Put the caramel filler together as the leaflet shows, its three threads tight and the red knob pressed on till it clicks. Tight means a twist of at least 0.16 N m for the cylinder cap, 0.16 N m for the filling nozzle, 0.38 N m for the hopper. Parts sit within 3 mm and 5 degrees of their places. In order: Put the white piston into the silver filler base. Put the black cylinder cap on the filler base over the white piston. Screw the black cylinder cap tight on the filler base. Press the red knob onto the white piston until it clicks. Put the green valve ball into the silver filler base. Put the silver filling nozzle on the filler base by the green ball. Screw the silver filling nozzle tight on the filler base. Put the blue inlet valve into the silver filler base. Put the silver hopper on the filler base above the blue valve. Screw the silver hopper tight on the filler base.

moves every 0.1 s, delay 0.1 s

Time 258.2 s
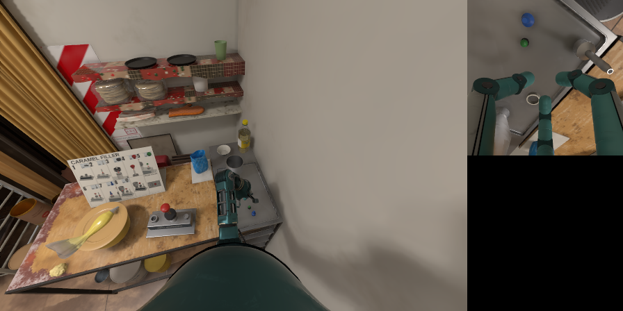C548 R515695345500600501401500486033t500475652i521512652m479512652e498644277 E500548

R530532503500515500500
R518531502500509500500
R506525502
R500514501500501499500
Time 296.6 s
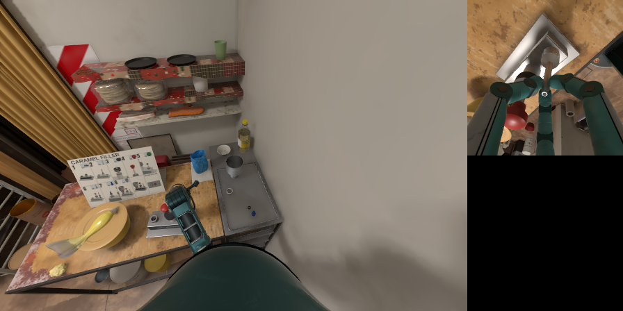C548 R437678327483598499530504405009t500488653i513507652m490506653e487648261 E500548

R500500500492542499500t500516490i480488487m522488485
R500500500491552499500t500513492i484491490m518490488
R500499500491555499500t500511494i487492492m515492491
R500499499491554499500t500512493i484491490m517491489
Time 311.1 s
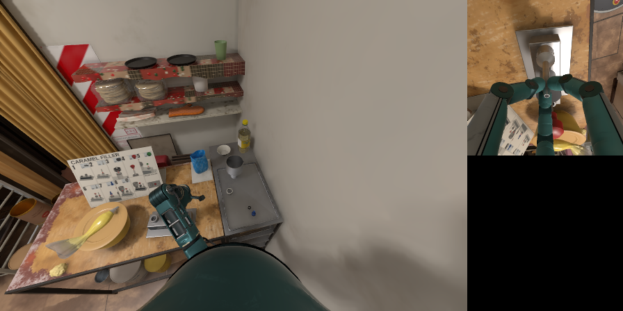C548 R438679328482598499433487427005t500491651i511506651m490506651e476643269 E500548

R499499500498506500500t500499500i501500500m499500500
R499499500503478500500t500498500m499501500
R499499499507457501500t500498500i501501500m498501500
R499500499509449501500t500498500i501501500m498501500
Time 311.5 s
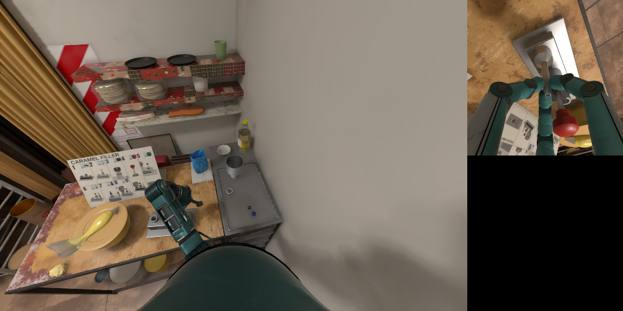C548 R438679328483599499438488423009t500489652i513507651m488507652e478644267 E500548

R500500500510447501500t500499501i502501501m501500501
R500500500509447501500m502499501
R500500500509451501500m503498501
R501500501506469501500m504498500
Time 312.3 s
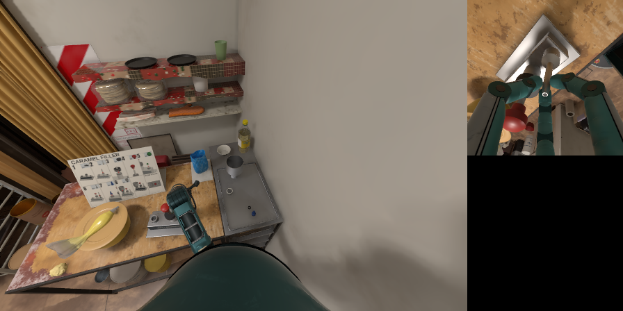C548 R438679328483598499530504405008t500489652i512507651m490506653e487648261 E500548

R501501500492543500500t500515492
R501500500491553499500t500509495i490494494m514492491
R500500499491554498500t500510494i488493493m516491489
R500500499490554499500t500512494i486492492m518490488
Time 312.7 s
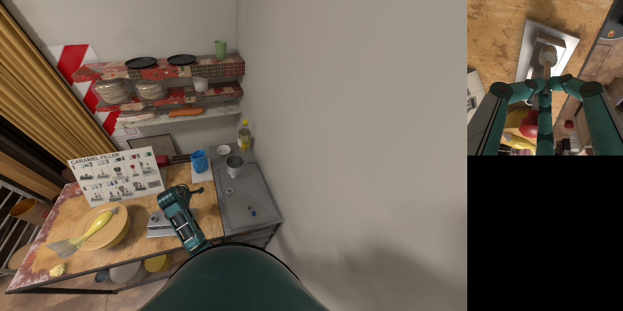C548 R438679328482598499468493406005t500491651i511506651m490506652e480645265 E500548

R500500499491550499500t500510495i488494493m514492491
R500499499494531499500t500503499i496498498m505497498
Rt500499500i500500499m499500500
Rt500498500i501500500m499501500
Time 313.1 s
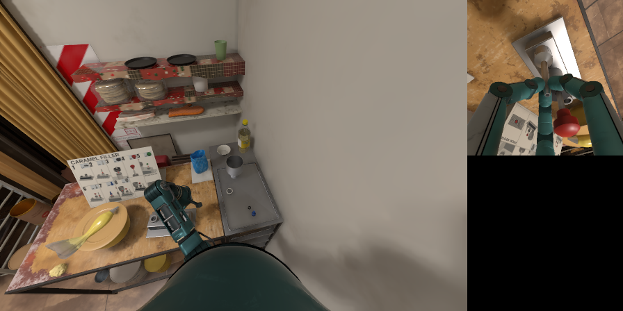C548 R438679328483599499421486440007t500490651i512507651m490506653e475642270 E500548

Rt500498500i501501500m498501500
R500500500t500498500i502501500m498501500
Rt500498500
Ri500500499
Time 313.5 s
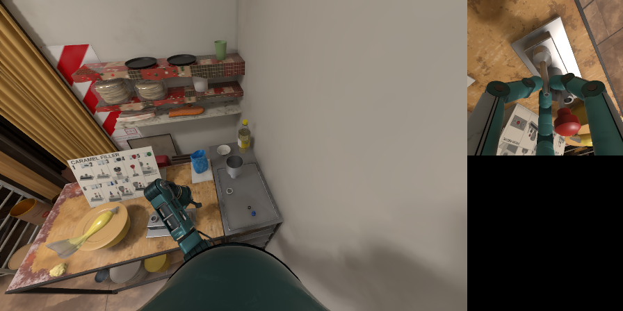C548 R438679328483599499421486440013t500486652i514508651m487507653e475642271 E500548

Rt500498500i499499500m498501500
R500500500502491500500t500498501i500500501
R501500499504477501500t500497501m498501500
R501500499506467501500i501501501
R501500500507464501500
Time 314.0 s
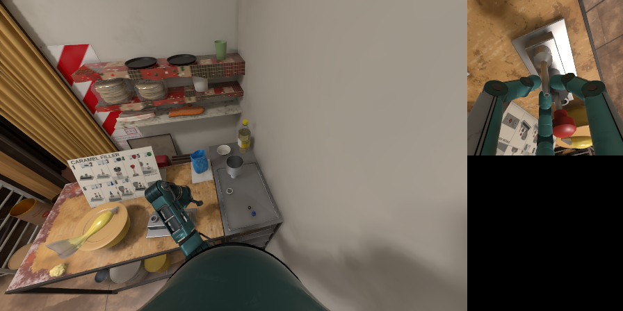C548 R438679327483598498437488423016t500484652i514508652m486508653e478644267 E500548

R501500500507463501500t500505500i497498501m505497500
R500500500507463501500
R500500500505472500500t500505499i496498500m505497499
R500500500503486500500t500505500i495497500m501499499
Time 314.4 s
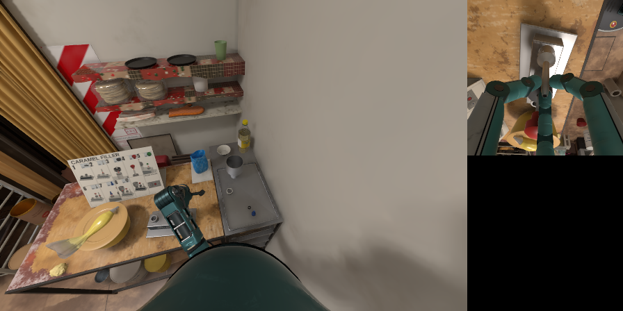C548 R438679327483598499487496401010t500487653i512507653m488507653e484647263 E500548

Rt500501500i495497500
Rt500503498i495497497m507496497
R500500499498508500500t500508495i489494492m514492492
R499500500496523500500t500512494i486492490m517490490
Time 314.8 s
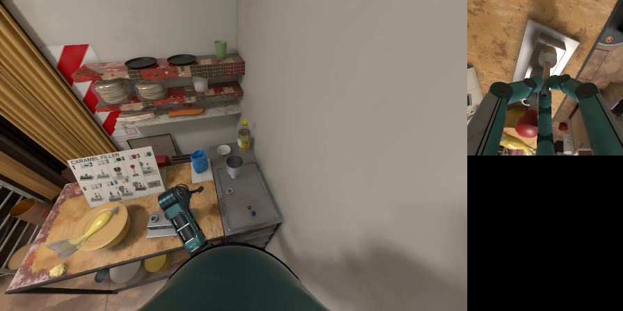C548 R438679327483598499492498400008t500488653i510506653m489506653e484647263 E500548

R500500500494534500500t500511494
R500499500494537499500
R500499500493538499500t500512493i485492490m517490489
R500499501493538499500t500510495i487493492m515491491
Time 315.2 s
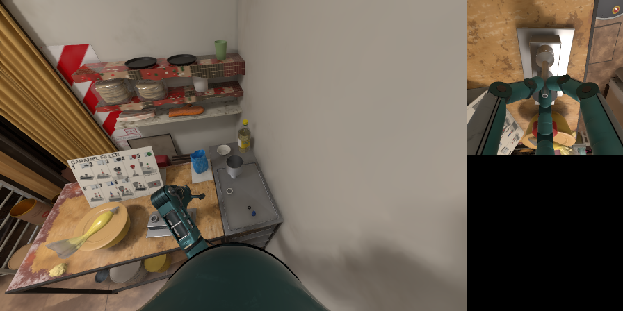C548 R438679327483598499446490416006t500489652i509505652m490506653e478644267 E500548

R500499501495528499500t500505498i493496497m508495496
R500499501498513500500t500500501i499500500m500500501
R500499501501491500500t500499500i501500500m499500500
R500500501505468501500t500498499i501500499m499501499
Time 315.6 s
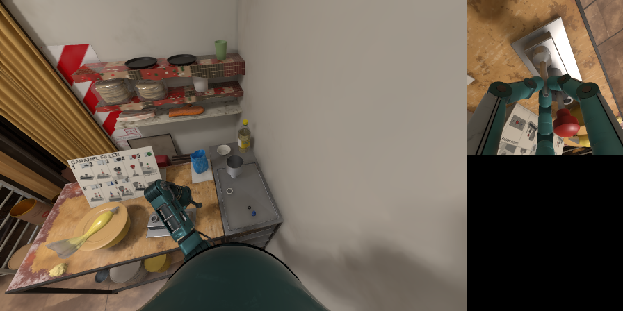C548 R438679328483599499426487434009t500488653i511507653m488507654e476643270 E500548

R500500500508454501500t500498499i501500499m498501499
R501500499509450501500t500497500i501501499m497502500
R501500500507461501500t500503501i499500500m504497500
R501500500504481500500i500500501m505497500
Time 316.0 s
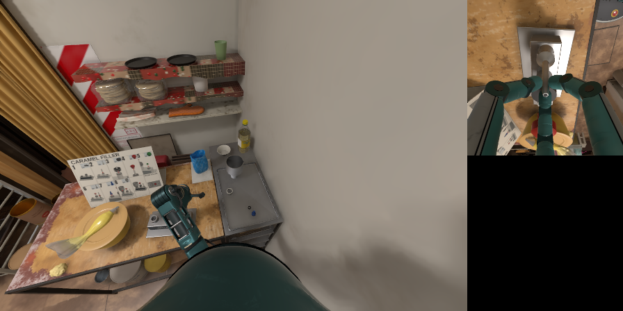C548 R438679327483599498478495403013t500486652i512507652m487508653e483647263 E500548

Rt500504500i501500500
Ri497498498m505497497
R500501500500500501500t500508495i489493493m513493492
Rt500511493i485491491m516491489
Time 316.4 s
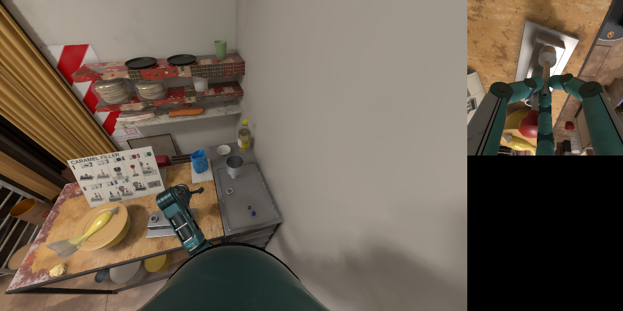C548 R438679327483598499487497401007t500489652i511506651m489506653e484647263 E500548

R501500500498511500500t500511494i487492493
R501500500494532499500i488493493m515491491
R501500500492546499500
R500500499491551499500t500511494i486492492m517490489
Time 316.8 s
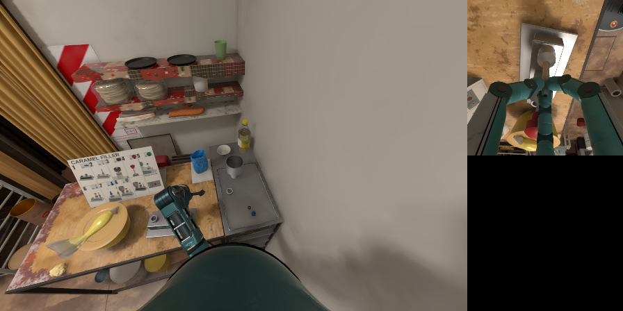C548 R438679328482598499449490415006t500490652i510506651m490506653e480645266 E500548

R500499500493540499500t500513493i484491490m519489487
R500499500497519499500t500510495i488493493m515491491
Rt500511494i486492491m517490489
Rt500510495i487492492m516490490
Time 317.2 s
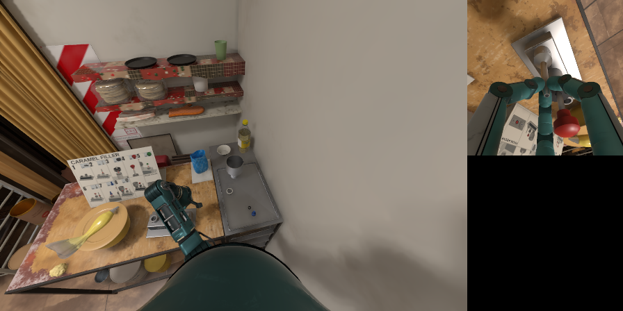C548 R438679327483599500422486439005t500490651i510506651m490506653e475643270 E500548

Rt500511494i485491491m518489489
Rt500506497i492495496m509494495
R500499499499500501500t500500499i499500500m501500500
R500499499501491501500t500499500i501500500m499500500
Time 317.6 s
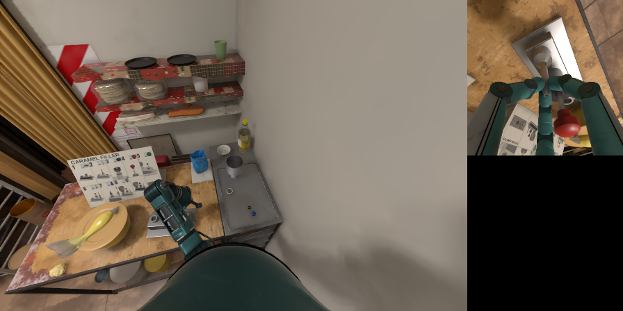C548 R438679327483598499423486438008t500489652i511506652m489507653e475643270 E500548

R500500499505473500500t500499500i501501500m499501500
R500500499507460500500t500498500i502501499m498501499
R500500499507457501500t500498499i502501499m498501499
R500500499508457501500t500498500i502501500m498501500
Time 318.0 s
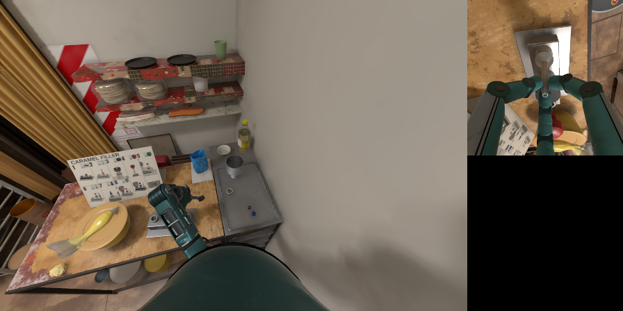C548 R438679327483599498470493405012t500486652i513507651m487508652e481646265 E500548

R500501499508457501500t500498499m498501500
R500501500508458501500t500499500
R501500500508458501500
R501506500506467502500t500494501i505503500m495503500
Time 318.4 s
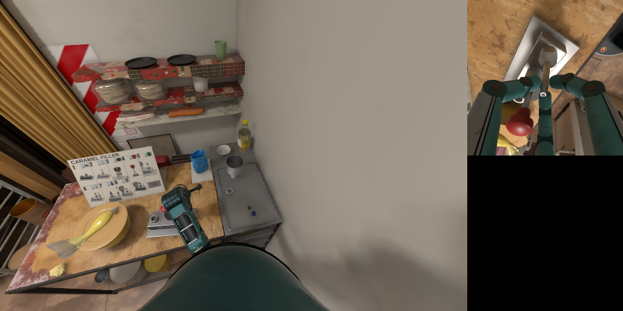C548 R438679327483599499526503404015t500485651i513508652m485508653e487648260 E500548

R501517499503484502500t500488501i510506501m490506500
R500527499501496503500t500487501i512507501m489506500
R500535500500500504500t500491500
R500535500499501504500
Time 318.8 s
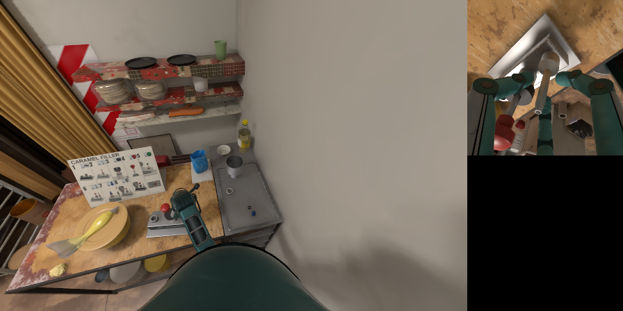C548 R438692327478598498539507408041t500471652i525514653m475515653e491649257 E500548

R500529500500501503500
R500519500500500502500t500499500
R501508500500500501500
hold
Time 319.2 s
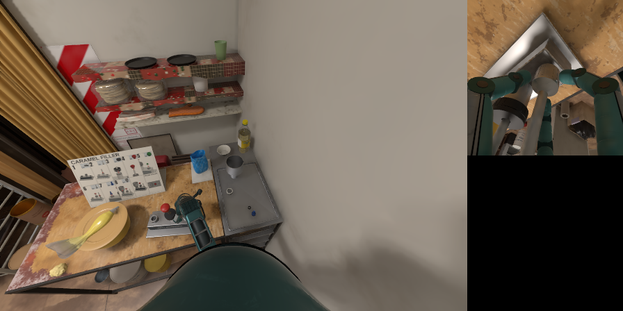C548 R438699327476597498539508408044t500470652i526515653m474515653e492649255 E500548

R500500500
Rt500505500i495497500m505497500
Rt500510500
Rt500505500i495497500
Rt500499500i498499500m505497500
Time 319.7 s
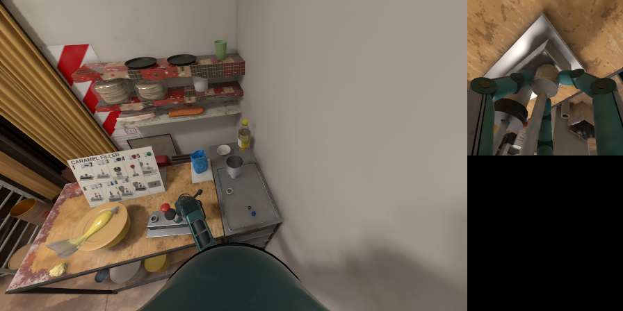C548 R438699327476597498539508408035t500475653i523513653m478513653e492649255 E500548

R500500500499505500500t500505498i493496497m506497498
R500500500497515500500t500516493i481489490m517490491
R500501500495521500500t500525488i472484482m526485483
R500500500494523499500t500521490i476486486m522487486
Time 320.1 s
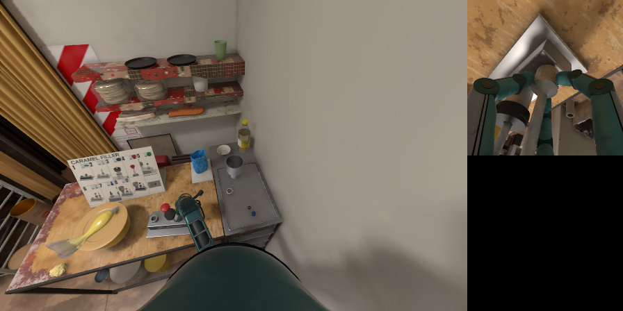C548 R438699327476597499525505403030t500476652i521512652m481511652e491649255 E500548

R501499501495519499500t500510497i488493495m512493495
R501500501497510500500t500499501i501500501m500500501
R501500500502493501500t500498500i501501500m499501500
R501500500507472501500t500497500i502501500m499501500
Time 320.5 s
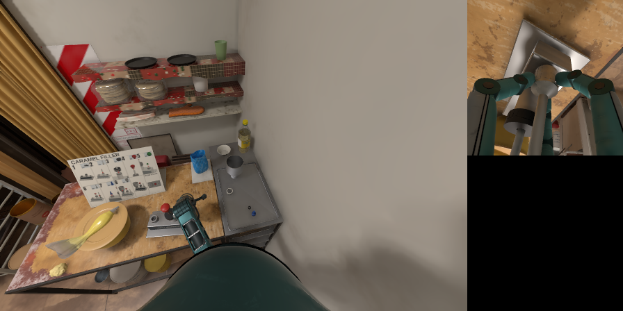C548 R438699327476597498506500400032t500475653i522512652m479512653e491649256 E500548

R501500501508468500500t500497500i502501500m499501499
R500500501505482500500t500497500i503502500m498501500
R500500500i503502500m497502499
hold
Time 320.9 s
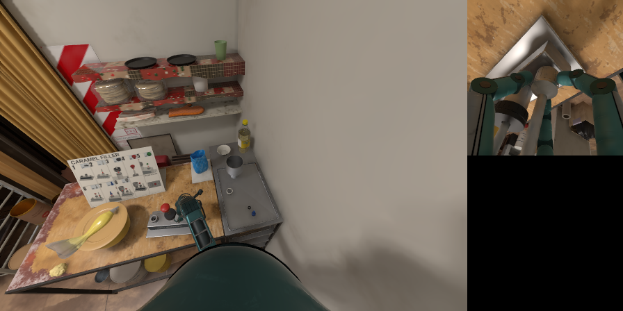C548 R438699327476597499539508408039t500471653i524514652m477513653e492649255 E500548

R500500500t500505500i496498500m504498500
Ri496498500m503498500
Rt500505500i496498500m504498500
Rt500501500i496498500m499500500
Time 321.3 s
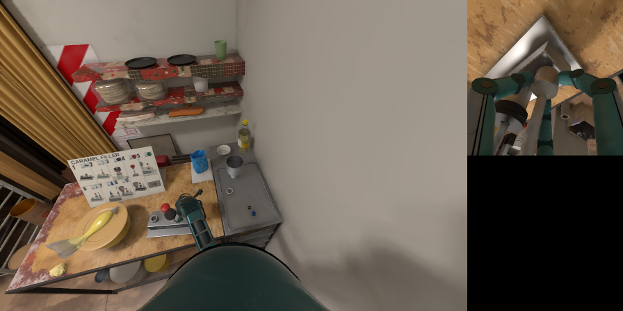C548 R438699327476597499539508408035t500475653i522513652m478513653e492649255 E500548

R500500500499505500500t500505498i495497498m506497498
R500500500496514500500t500514494i483490491m518489491
R500500500495520500500t500519491i478487487m524486487
R500500500494523500500
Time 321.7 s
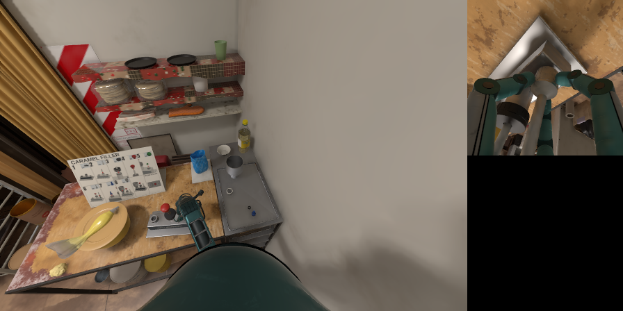C548 R438699327476597498522504403030t500477652i520511651m479512652e491649255 E500548

R501499500495520500500t500520490i478487487m525486485
Rt500522489i475486485m527484483
Rt500524488i473484483m530482480
R501499501500501500500
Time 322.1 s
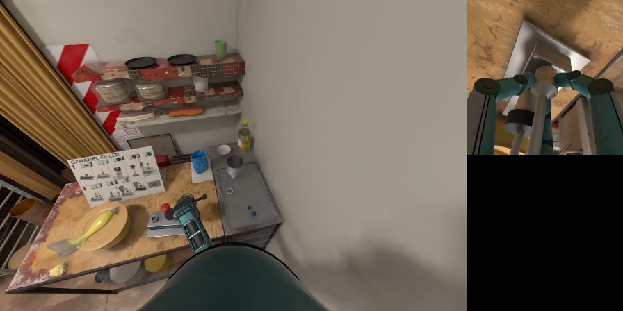C548 R438699327476597499505500400029t500477652i519511651m480512652e491649256 E500548

hold
hold
R500499500499501500500t500514494i484491492m518489491
R500499500500499500500t500501500i498499500m502499500
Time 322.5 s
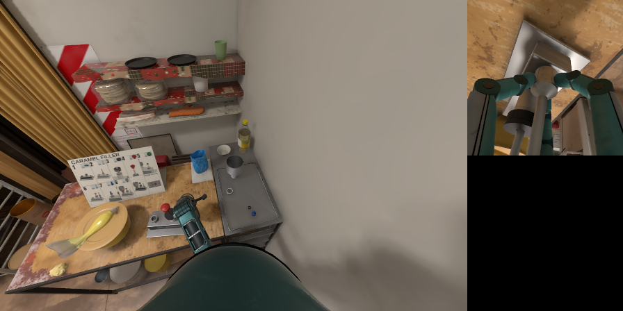C548 R438699327476597499505500400029t500477652i519511651m480512652e490649256 E500548

R500499500504482500500t500499500i501500500m499500500
R500499499508467501500t500499500i501500500m499501500
R500500500507474501500t500499499i501501499m499501499
R500500500503490501500t500499499i501501499m498501499
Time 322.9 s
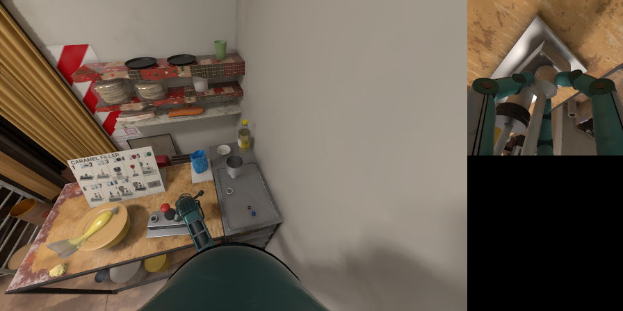C548 R438699327476597499537508408035t500474652i522512652m477513652e492649255 E500548

Rt500497499i502501499m497502499
Rt500500501i501500501m501499500
Rt500503501i499499502m503498501
Rt500503501m503498501
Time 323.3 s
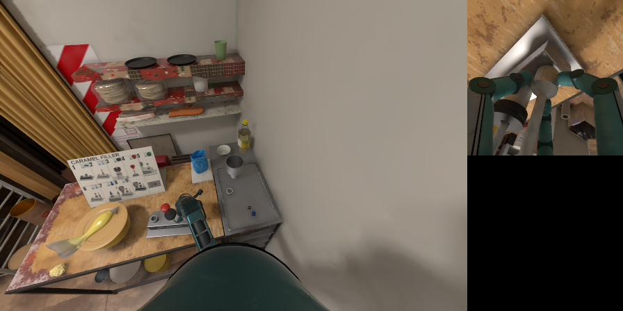C548 R438699327476597499539509408035t500474653i523513652m478513652e492650255 E500548

Rt500505500i497498500m504498500
R500500500499501500500t500500499i495497500m501500500
R500500500497509500500t500509496i489494495m511493495
R500501500495518499500t500519491i478487487m523487487
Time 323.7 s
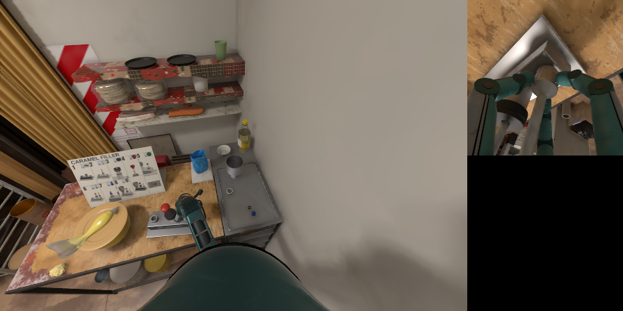C548 R438699327476597498534507406032t500475652i521512653m479512653e492649255 E500548

R500500500495522499500t500524489i472484482m529483482
R499500500495522500500t500526487i471484481m531482479
R499500502497515500500i474485483
R499499502499507500500
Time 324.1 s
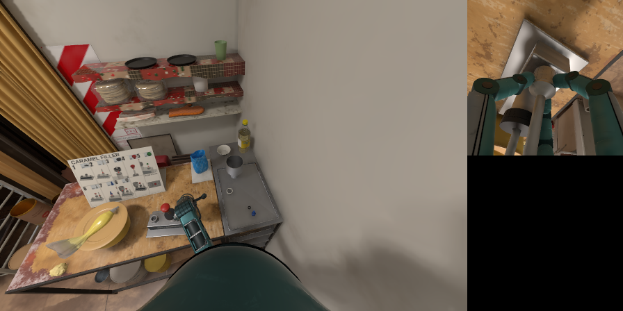C548 R438699327476597499506500400029t500476652i517510651m480512652e490649256 E500548

Rm530482480
hold
Rt500521490i479488488m525484485
Rt500508497i492495496m510494495
Rt500499500i500500501m499500500
Rt500499500i501500500
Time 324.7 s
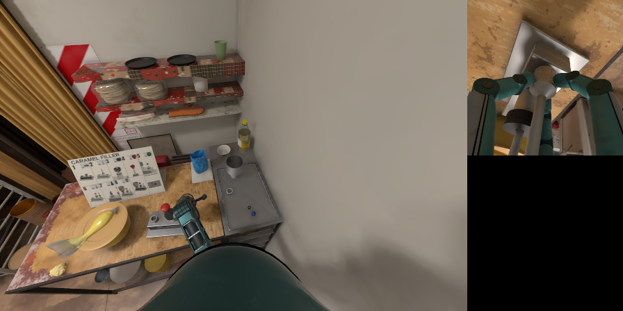C548 R438699327476597499505500400032t500475652i519511652m478513652e490649256 E500548

Rt500498500i501500500m499501500
Rt500498500i501500499m499501500
Rt500495500i504502500m496502500
Rt500495500i507504500m495503499
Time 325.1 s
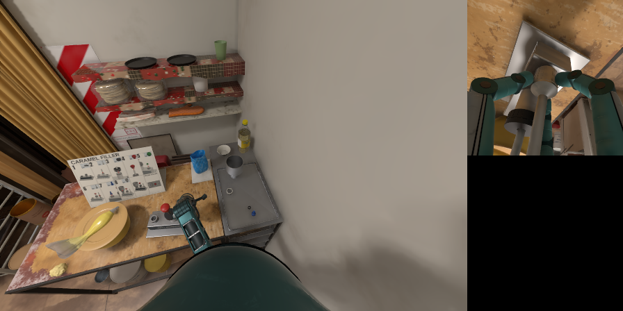C548 R438699327476597499504500400037t500472652i522512651m476514653e490649256 E500548

Ri508504501m496502500
Rt500498500i505503501
hold
R500492499
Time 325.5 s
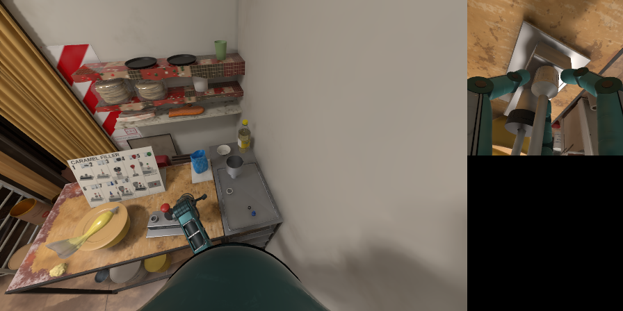C548 R438699327476597499504500400048t500468652i528516652m472516653e490649256 E500548

R500481499499500500500
R500469500
R501462500
R500459499
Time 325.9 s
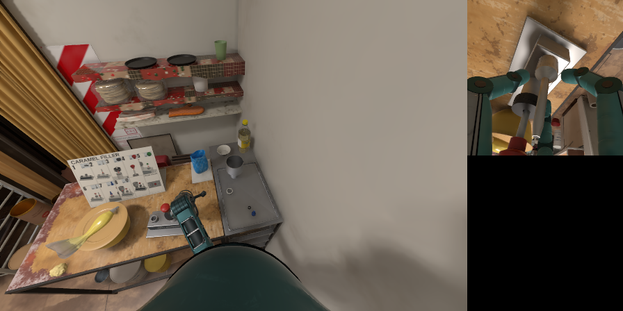C548 R438687327476597499504500400048t500468652i528516652m472516653e489649258 E500548

R499460500
R499468501
R499478501
R500488501
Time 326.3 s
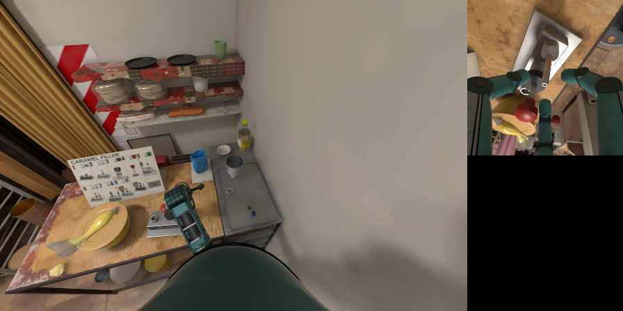C548 R438673327476597499504500400048t500468652i528516652m472516653e486647262 E500548

hold
hold
hold
hold
R507493500500502499500
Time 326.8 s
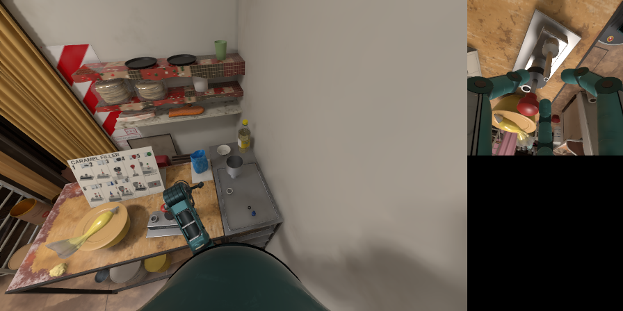C548 R438671327476597498504499400048t500468652i528516652m472516653e486647263 E500548

R517487501500506499500t500502500i498499500m503499500
R531493504500511498500t500504500i496498500m504497500
R544505507500515496500t500504500
R549511506500517496500t500504500i496498500m503498500
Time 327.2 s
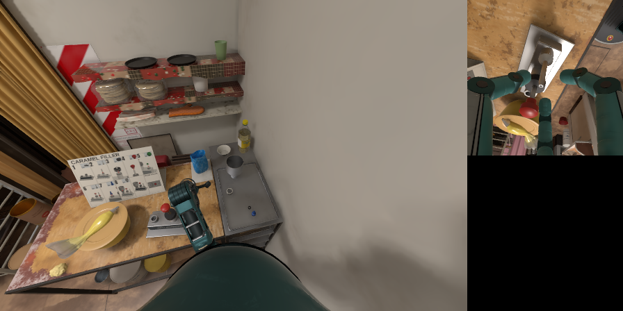C548 R451670329479598502489499401041t500471652i526515652m475514653e489648262 E500548

R550513505500518496500t500505498i493496497m508495497
R550514505499518495500t500501500i499499500m501499500
R550514506499517495500t500505498i493496497m507496497
R551516505499517496500t500511496i486492494m514492493
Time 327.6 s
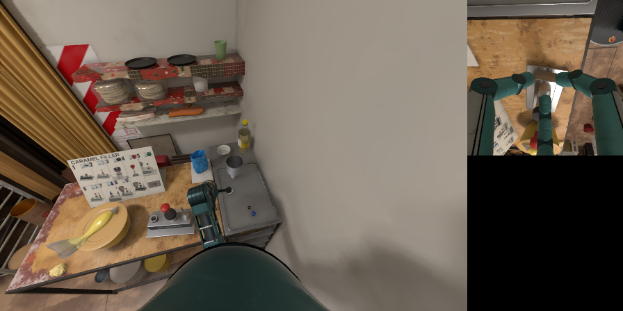C548 R473676331486599505463500407032t500475651i521512651m480512651e494649257 E500548

R551516504498518496500t500499501i502501501m497502501
R551516504498518496500
R551517505498518496500
R549518506498518496500
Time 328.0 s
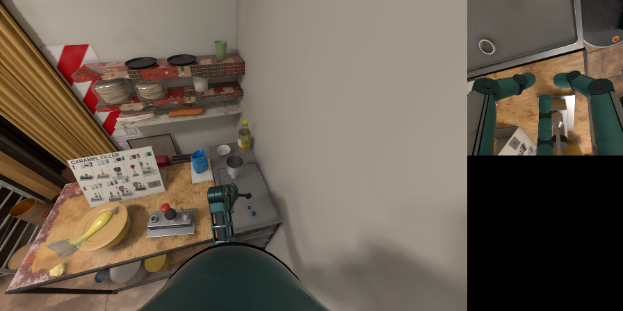C548 R496683333492600505439499421033t500475652i522512652m479512652e498650255 E500548

R547518507498517496500
R549517507498517496500
R551517507498517497500
R547522507497516497500
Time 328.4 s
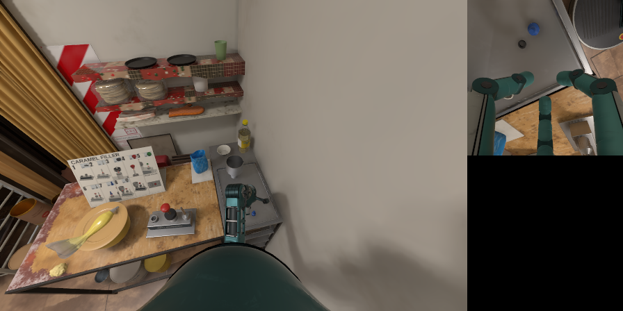C548 R518691336497600503420499439036t500474652i523513652m477513652e501649260 E500548

R539526507497514497500
R523527505499508498500
R508524501500503499500
R500514499
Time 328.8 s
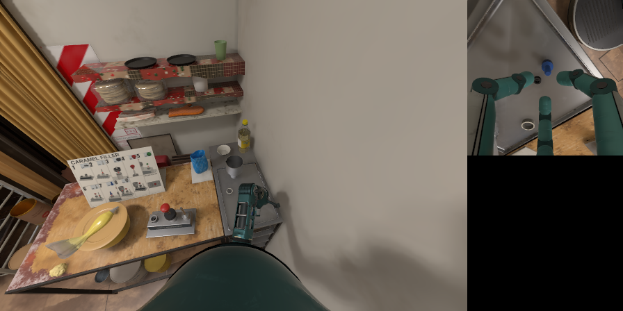C548 R529702337499600500413499451036t500474652i523513652m477513652e503648264 E500548

hold
hold
hold
hold
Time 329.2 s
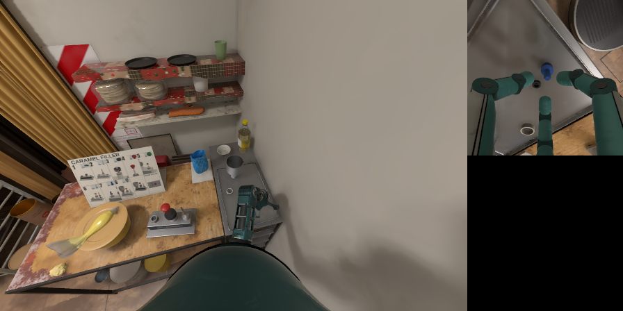C548 R529703337500600500413500451036t500474652i523513652m477513652e503648264 E500548

hold
R500500501
hold
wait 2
R497510499
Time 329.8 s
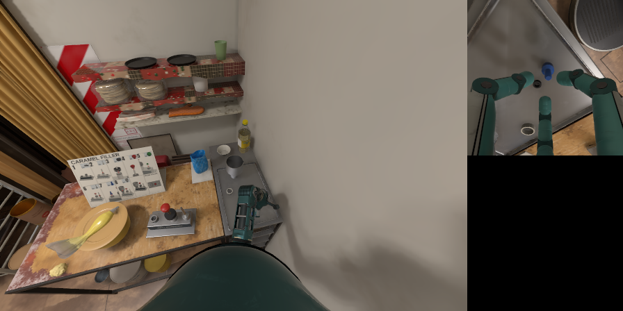C548 R529703337500600500413500451036t500474652i523513652m477513652e503648264 E500548

R494519498
R495521498
R498518500
R499511501
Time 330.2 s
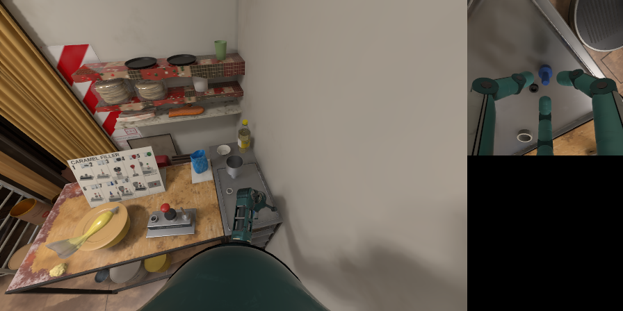C548 R527712337500600500413500451036t500474652i523513652m477513652e502648263 E500548

hold
R500500500
Rt500502500i498499500m502499500
Rt500505500i497498500m504498500
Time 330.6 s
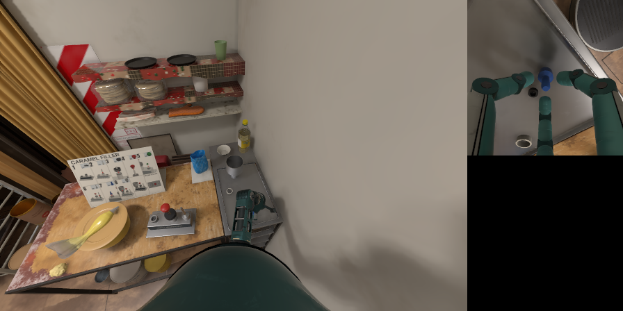C548 R527713337500600500413500451035t500474652i523513652m477513652e502648263 E500548

hold
Rt500505500i496498500m504498500
Rt500505500i496498500m504498500
Rm504498500
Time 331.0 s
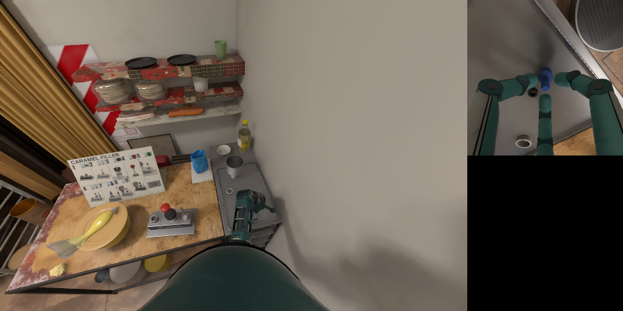C548 R527713337500600500413500451023t500482652i518510652m483510652e502648263 E500548

Rt500505500i496498500m504498500
Rt500504500i496498500m504498500
Rt500505500i496498500m504498500
Rt500505500i496498500m504498500
